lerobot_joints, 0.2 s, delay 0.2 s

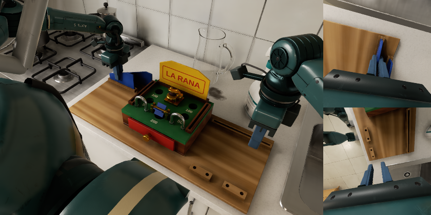R joints 93 63 -80 114 97 -102 -39, 405 -281 1119, 0 0 -100, 100 0 0, 22. L joints 93 39 -111 71 -81 73 -59, 562 280 965, 0 0 -100, 100 0 0, 6. Torso joints 477. Base. Camera 18 -277 1515, 61 39 -69, 55 -83 2
{"right_j1.pos": 93.3, "right_j2.pos": 63.3, "right_j3.pos": -79.6, "right_j4.pos": 113.6, "right_j5.pos": 96.9, "right_j6.pos": -101.8, "right_j7.pos": -38.8, "right_grip.pos": 20, "left_j1.pos": 93.0, "left_j2.pos": 38.6, "left_j3.pos": -110.9, "left_j4.pos": 70.9, "left_j5.pos": -81.4, "left_j6.pos": 72.9, "left_j7.pos": -59.4, "left_grip.pos": 5, "t1.pos": 476.8, "forward.pos": 0.0, "left.pos": 0.0, "turn_left.pos": 0.0}

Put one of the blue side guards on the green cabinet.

{"right_j1.pos": 93.3, "right_j2.pos": 63.4, "right_j3.pos": -79.5, "right_j4.pos": 113.7, "right_j5.pos": 97.0, "right_j6.pos": -101.8, "right_j7.pos": -38.8, "right_grip.pos": 20, "left_j1.pos": 94.3, "left_j2.pos": 39.0, "left_j3.pos": -110.5, "left_j4.pos": 71.6, "left_j5.pos": -81.1, "left_j6.pos": 74.3, "left_j7.pos": -59.2, "left_grip.pos": 0, "t1.pos": 476.9, "forward.pos": -0.1, "left.pos": 0.0, "turn_left.pos": 0.0}
